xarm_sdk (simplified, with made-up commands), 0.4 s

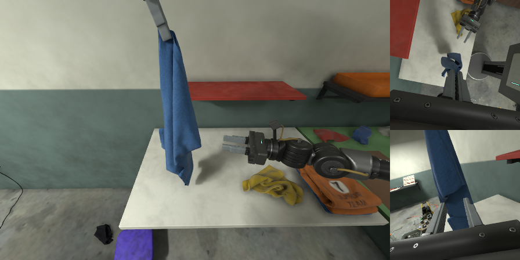R 491 -108 1085, 27 96 -4, 96 -27 0, 35. L 517 65 1391, 1 -34 -94, -100 -1 0, 3. Base. Head 0 37. Camera 137 0 1408, 80 0 -60, 0 -100 0
right.set_servo_cartesian([491.1, -108.2, 1085.0, -175.9, -87.7, 70.5])
right.set_gripper_position(273)
left.set_servo_cartesian([516.9, 64.6, 1391.3, -179.9, -19.8, -89.3])
left.set_gripper_position(23)
base.move(0.0, 0.0, 0.0)
head.move(-0.1, 37.2)

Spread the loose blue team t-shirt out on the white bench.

right.set_servo_cartesian([493.9, -101.7, 1086.4, -40.2, -89.8, -51.3])
left.set_servo_cartesian([500.8, 70.3, 1391.5, -179.9, -19.2, -102.6])
left.set_gripper_position(40)
base.move(0.1, 0.0, 0.0)
